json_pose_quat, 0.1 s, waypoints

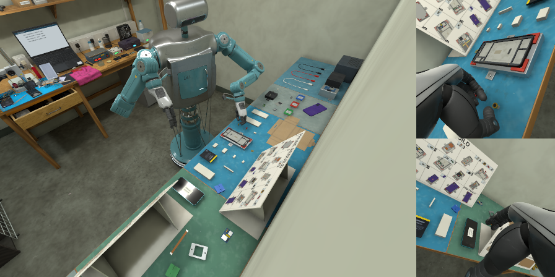R 488 -289 299, 0 0 -100, 100 0 0, 96, tips 15 -12 123, 21 106 124, 4 106 125. L 446 158 21, 0 0 -100, -99 15 0, 6, tips 18 -32 106, 18 -62 108, 6 -44 74. Base. Camera 1135 -442 846, -60 32 -73, 49 87 -2
{"right": {"position": [0.488, -0.289, 0.299], "rotation": [0.000, 0.707, 0.707, 0.000], "gripper": 0.096, "thumb": [0.015, -0.012, 0.123], "index": [0.021, 0.106, 0.124], "middle": [0.004, 0.106, 0.125]}, "left": {"position": [0.446, 0.158, 0.021], "rotation": [0.001, 0.650, -0.760, 0.001], "gripper": 0.006, "thumb": [0.018, -0.032, 0.106], "index": [0.018, -0.062, 0.108], "middle": [0.006, -0.044, 0.074]}, "base": [0.000, 0.000, 0.000]}

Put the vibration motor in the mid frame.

{"left": {"position": [0.448, 0.155, 0.014], "rotation": [-0.002, 0.650, -0.760, -0.002], "thumb": [0.018, -0.031, 0.107], "index": [0.018, -0.063, 0.108], "middle": [0.007, -0.044, 0.074]}}
